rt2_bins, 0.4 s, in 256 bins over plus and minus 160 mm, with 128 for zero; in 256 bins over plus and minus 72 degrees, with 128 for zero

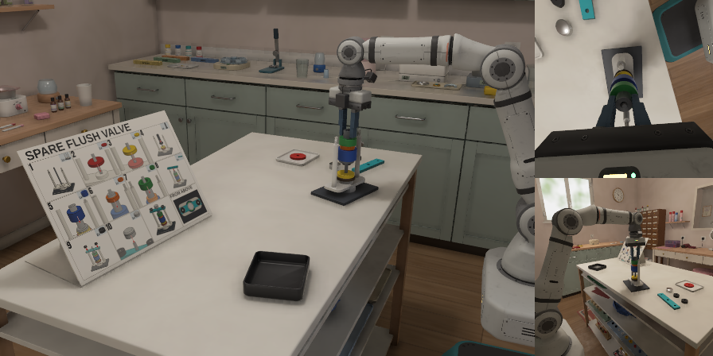R 576 -10 185, 0 0 -100, -92 39 0, 25. Base. Camera 261 1426 597, 34 -87 -35, -93 -36 0

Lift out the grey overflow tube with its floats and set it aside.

0 128 128 141 128 128 128 255 128 128 128
